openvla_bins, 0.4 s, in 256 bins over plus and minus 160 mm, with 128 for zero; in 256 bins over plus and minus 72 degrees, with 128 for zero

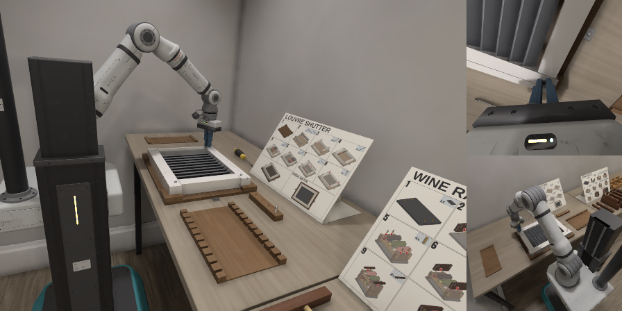R -121 -54 1296, -9 94 32, -80 -27 54, 8. Base. Camera 445, 9 -94 -32

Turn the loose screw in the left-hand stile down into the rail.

129 128 128 128 128 128 52 128 128 128
